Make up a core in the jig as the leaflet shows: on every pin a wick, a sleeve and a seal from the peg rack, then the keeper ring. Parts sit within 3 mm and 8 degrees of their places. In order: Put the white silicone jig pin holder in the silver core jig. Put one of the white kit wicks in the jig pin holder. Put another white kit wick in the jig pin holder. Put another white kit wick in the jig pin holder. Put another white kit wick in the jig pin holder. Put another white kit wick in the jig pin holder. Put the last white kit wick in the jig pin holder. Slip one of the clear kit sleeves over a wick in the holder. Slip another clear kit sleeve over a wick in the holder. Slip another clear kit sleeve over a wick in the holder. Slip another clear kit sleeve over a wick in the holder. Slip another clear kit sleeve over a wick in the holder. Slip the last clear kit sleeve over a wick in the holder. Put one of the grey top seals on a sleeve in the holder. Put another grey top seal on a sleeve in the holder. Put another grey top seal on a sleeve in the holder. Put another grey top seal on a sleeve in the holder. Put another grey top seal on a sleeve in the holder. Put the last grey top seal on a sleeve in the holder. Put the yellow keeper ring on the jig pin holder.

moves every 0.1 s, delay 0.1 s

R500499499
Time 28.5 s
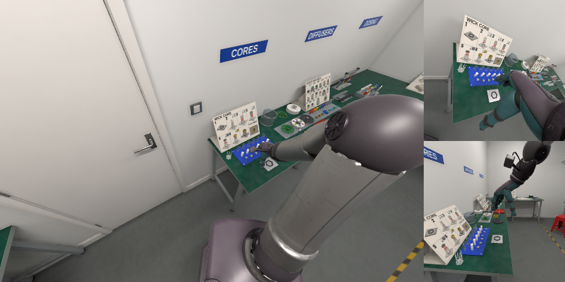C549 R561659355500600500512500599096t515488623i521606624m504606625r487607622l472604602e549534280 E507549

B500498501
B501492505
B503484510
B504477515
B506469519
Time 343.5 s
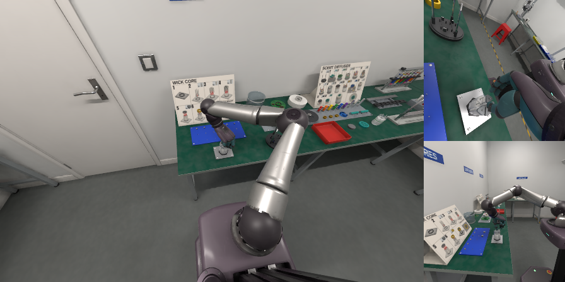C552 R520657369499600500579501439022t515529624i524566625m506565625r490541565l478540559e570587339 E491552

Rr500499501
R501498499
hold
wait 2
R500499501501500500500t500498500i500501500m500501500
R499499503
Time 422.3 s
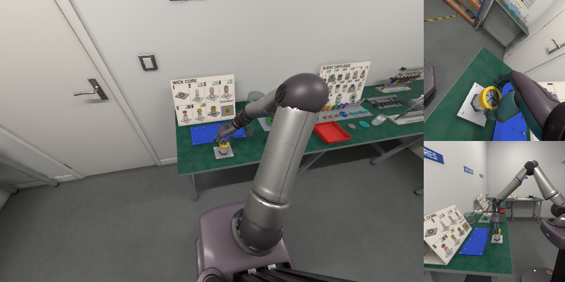C552 R517661372500600502401500486052t515513624i523580625m506580625r490543556l478541551e549547317 E491552

hold
hold
R500500498
R500499498
R500499498
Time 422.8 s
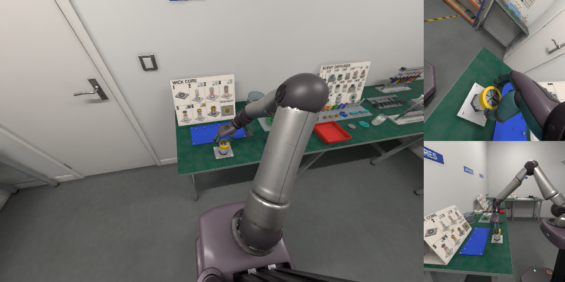C552 R517661372500600502401500486052t515513624i523580625m506580625r490543556l478541551e549547316 E491552

R500499498
hold
hold
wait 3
R501499500
R500499500
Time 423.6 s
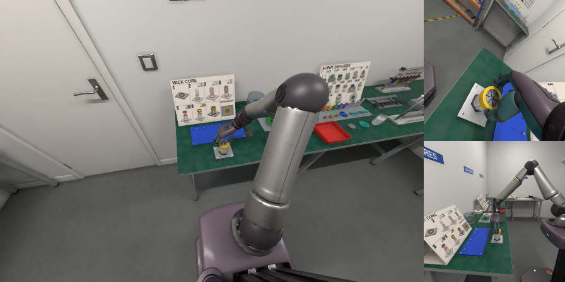C552 R517661372500600502401500486052t515513624i523580625m506580625r490543556l478541551e549547316 E491552

hold
R499499500
hold
hold
hold
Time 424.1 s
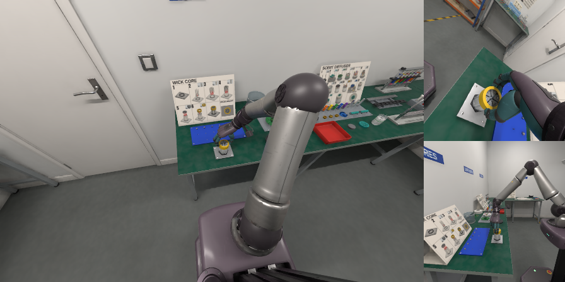C552 R517660372500600502401500486052t515513624i523580625m506580625r490543556l478541551e548547316 E491552

hold
hold
hold
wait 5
Rt502515498
hold
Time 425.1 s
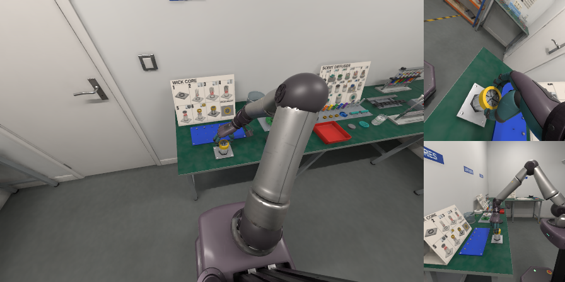C552 R517660372500600502401500486052t515513624i523580625m506580625r490543556l478541551e548547316 E491552

hold
hold
hold
hold
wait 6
Rt500516498
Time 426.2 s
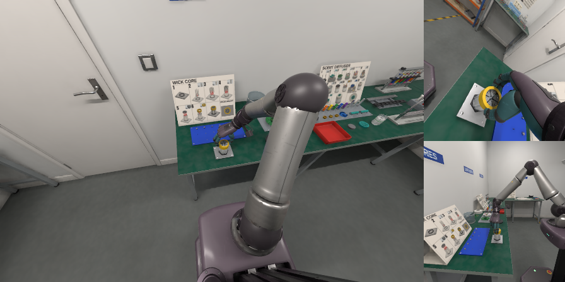C552 R517660372500600502401500486052t516513624i523580625m506580625r490543556l478541551e548547316 E491552

hold
hold
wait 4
R501499499
R502500499
R502500498
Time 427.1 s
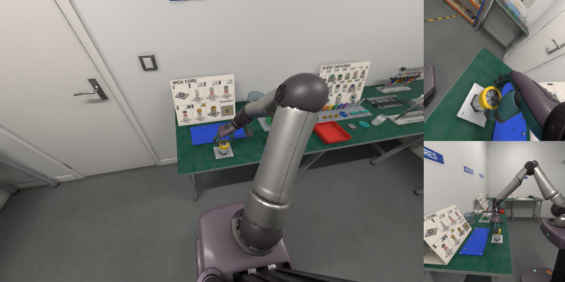C552 R517660372500600502401500486052t515513624i523580625m506580625r490543556l478541551e548547316 E491552

R502501498
hold
R501501499
R501502499
hold
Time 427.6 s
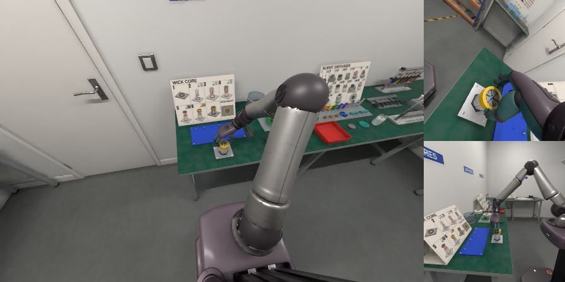C552 R518661372500600502401500486052t515513624i523580625m506580625r490543556l478541551e549547317 E491552

R500501499
R500501499
hold
R500501499
R500501499
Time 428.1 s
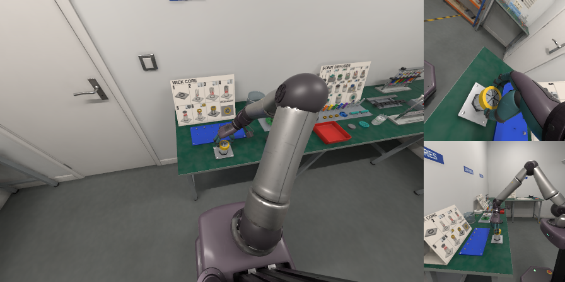C552 R518662372500600502401500486052t515513624i523580625m506580625r490543556l478541551e549547317 E491552

R500501500
R500502500
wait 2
R501503499
hold
R501504499
R500499499
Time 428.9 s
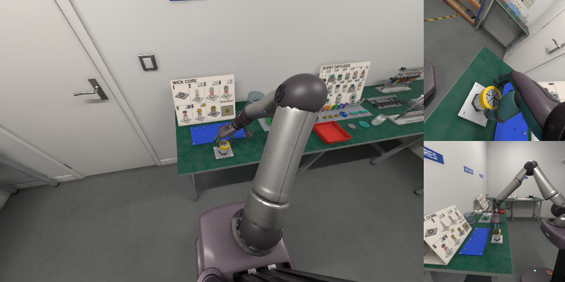C552 R517662372500600502401500486052t515513624i523580625m506580625r490543556l478541551e549547317 E491552

hold
hold
hold
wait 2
R501499500
R501498500
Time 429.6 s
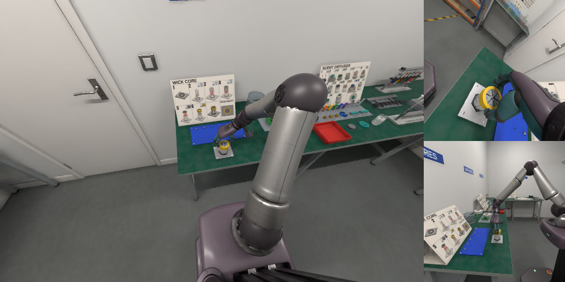C552 R517662372500600502401500486052t515513624i523580625m506580625r490543556l478541551e549547317 E491552

hold
R501498499
hold
hold
hold
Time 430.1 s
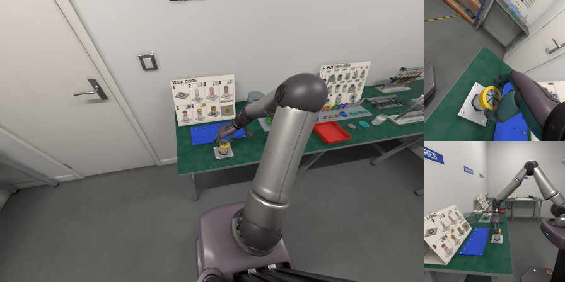C552 R518661372500600502401500486052t515513624i523580625m506580625r490543556l478541551e549547317 E491552

hold
hold
Rt500523496i499490499m501488497
R501497499t501529494i498486499m500486496
R501495499t501530494m500485496
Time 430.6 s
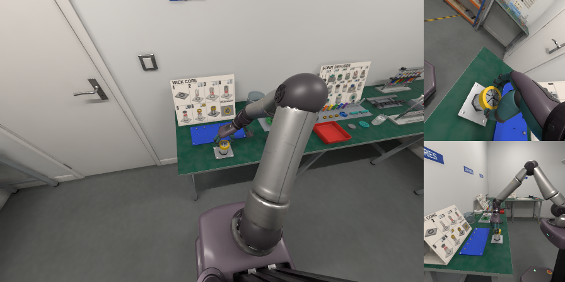C552 R518661372500600502401500486051t515514624i524580625m507580625r490543556l478541551e549547317 E491552

R501493500t502531493i498485498m500484496
R501492500
R500491500
R500492499
R500494499
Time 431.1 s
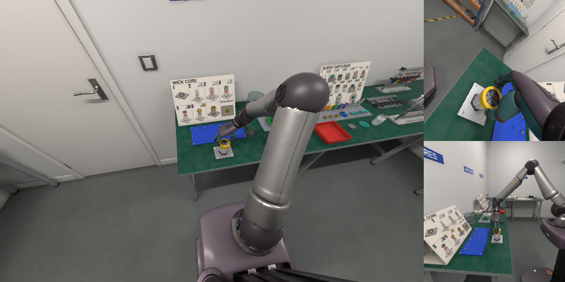C552 R518659372500600502401500486051t514514624i523580626m507579625r490543556l478541551e548546315 E491552

hold
R500499498
R500502498
R499504498
R500506499
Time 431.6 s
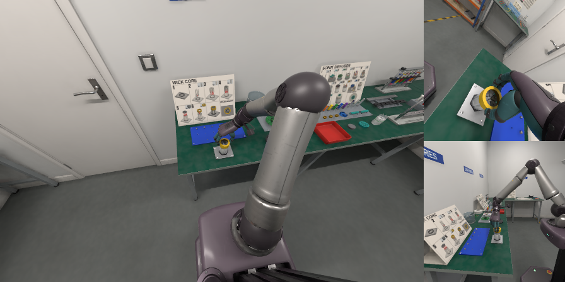C552 R518658372500600502401500486051t514514624i523580626m507579625r490543556l478541551e548546315 E491552

R500506499
R500506499
R500505499t504531493
R501503500
R501502500
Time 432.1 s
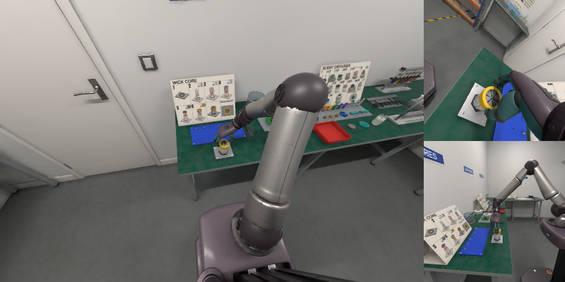C552 R518661372500600502401500486051t515514624i523580626m506579625r490543556l478541551e548547316 E491552

hold
hold
hold
hold
R500500499
R499500500498500499500
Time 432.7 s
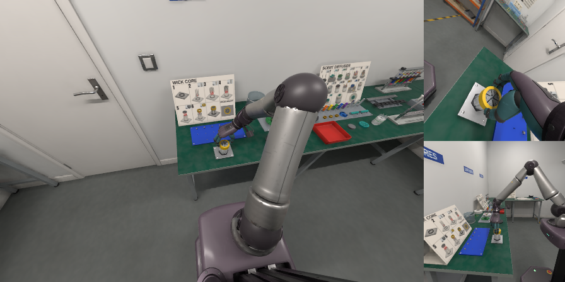C552 R518661372500600502401500486051t516514625i523580626m506579625r490543556l478541551e548547317 E491552

R499501500
hold
hold
hold
hold
hold
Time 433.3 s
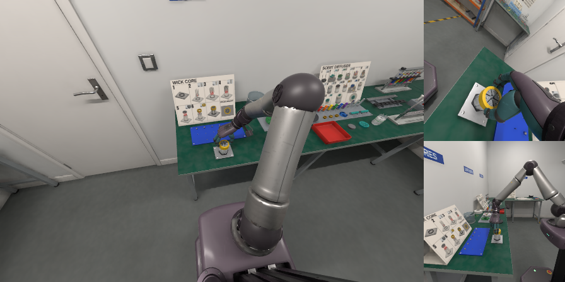C552 R517661372501600500401501486051t516514625i523580626m506579625r490543556l478541551e548547318 E491552

hold
R500501499
R500504499
R500507499
R501508499
R501508499t501531493
R501507499
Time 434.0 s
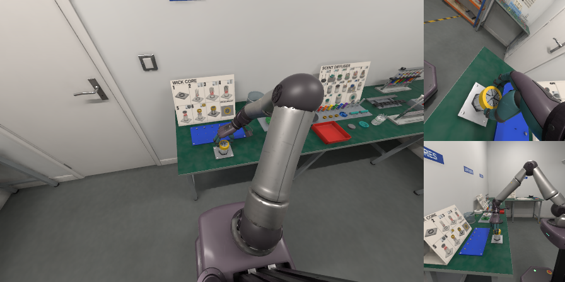C552 R517662373500600500401500486051t515514624i523580625m506579625r490543556l478541551e548548319 E491552

R501506499
R501505499
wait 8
R501503499
R501501499
R501500499
R501499499
hold
hold
hold
hold
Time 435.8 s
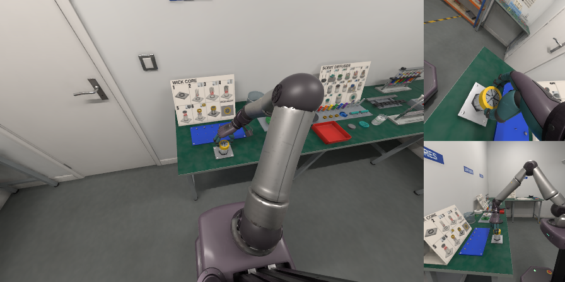C552 R517662372501600500401501486051t515514624i523580625m506579625r490543556l478541551e547547318 E491552

R501499499
hold
hold
R501498499
R500498499
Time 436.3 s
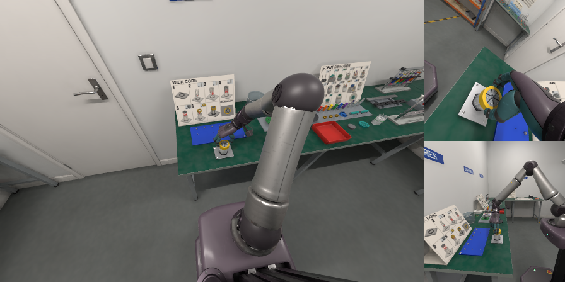C552 R518662372501600500401501486051t515514624i523580625m506579625r490543556l478541551e547547318 E491552

hold
R499499499
Rt503531493i499486498m499485496
hold
hold
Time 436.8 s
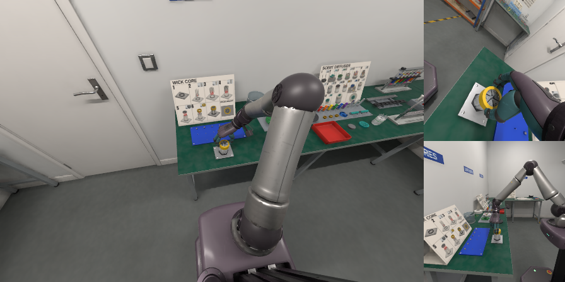C552 R517661372501600500401501486051t515514624i524580625m506579625r490543556l478541551e547547317 E491552

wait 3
R501500500
R501501500
hold
R501502499
R500501499
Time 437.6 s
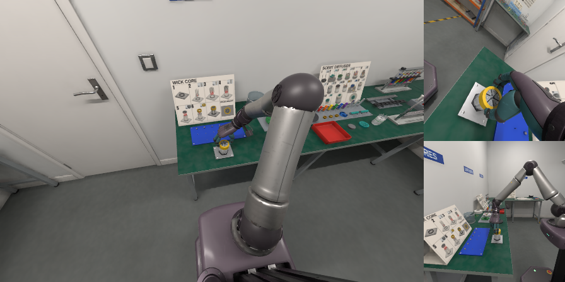C552 R518662372501600500401501486051t515514624i524580625m506579625r490543556l478541551e547547318 E491552

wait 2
Rt501516498i499493499m500492498
Rt500501500i500500501m500499500
Rt500498500i500502500m500502500
Rt500496500i500504500m500504500
Rt500490500i500510500m500510500r500499502l500499501
Rt500482499i500517500m500518500r500496503l501497503
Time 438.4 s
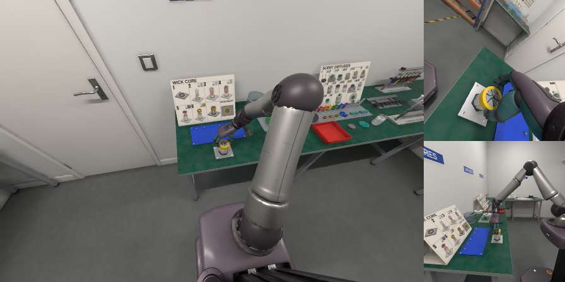C552 R517662372501600500401501486058t515510625i524583626m505583625r490543556l478541551e547548318 E491552

Rt500487500i500512500m501513500r500499505l500498505
Rt500494499i500505499r500499503
Rr500501505l500500502
Rt500501500l501500502
hold
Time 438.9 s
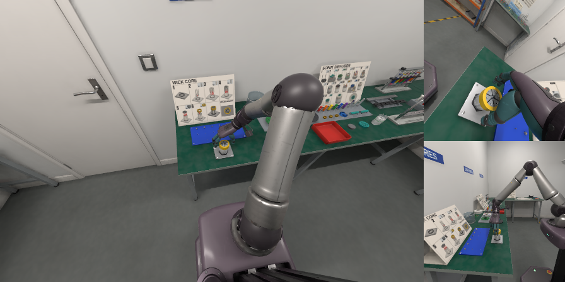C552 R517662372501600500401501486086t515496624i524597625m506597625r490541562l478539556e547548318 E491552

Rr500500502l500500502
R501496499l500500502
R500490499
R501483500r500499501
R501477499l500500501
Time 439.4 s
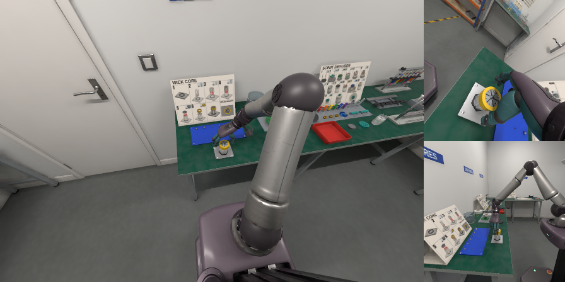C552 R517660372501600500401501487086t515496624i524597625m506597625r490541565l479539559e547546317 E491552

R501472499
R501470498500502500500
R503469497500504500500
R507469495500507500500
R511467492500509501500
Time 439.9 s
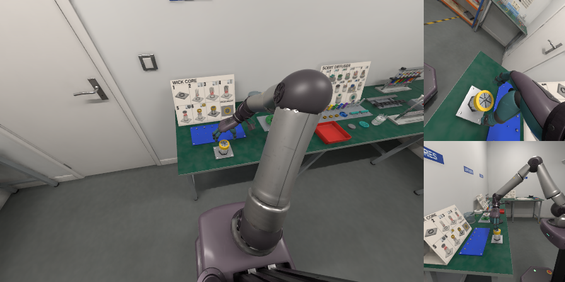C552 R518648372501600500401501490086t515496624i524597625m506597625r490540566l478539560e545541310 E491552

R516466489500510501500e501484470
R517468488500509500500
R516473488500507500500
R512480491500505500500
R509486493500504500500
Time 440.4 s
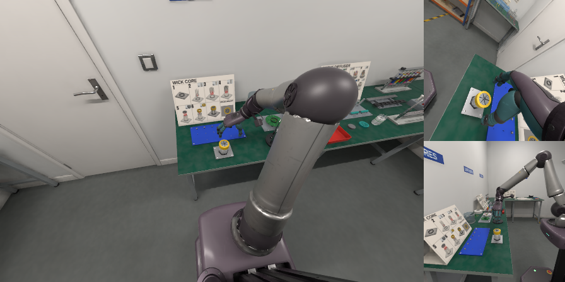C552 R524637368500600501400500501086t515496624i524597625m506597625r490540566l478539560e544536299 E491552

hold
R502495497
hold
hold
hold
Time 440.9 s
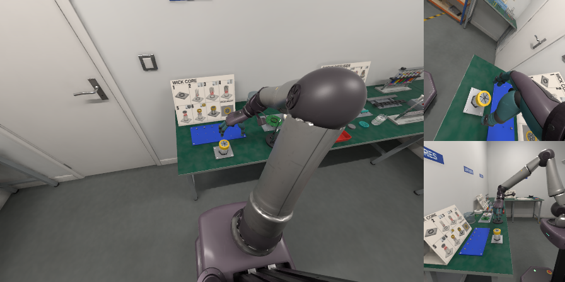C552 R525635367500600500400500503086t515496624i524597625m506597625r490540566l478539560e544535297 E491552

hold
hold
hold
hold
hold
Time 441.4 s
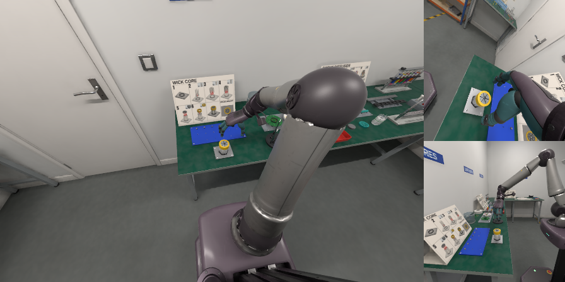C552 R525635367500600500400500503086t515496624i524597625m506597625r490540566l478539560e544535297 E491552

hold
hold
hold
hold
hold
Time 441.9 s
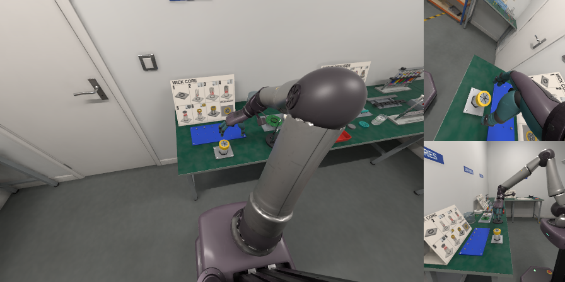C552 R525635367500600500400500503086t515496624i524597625m506597625r490540566l478539560e544535297 E491552

done
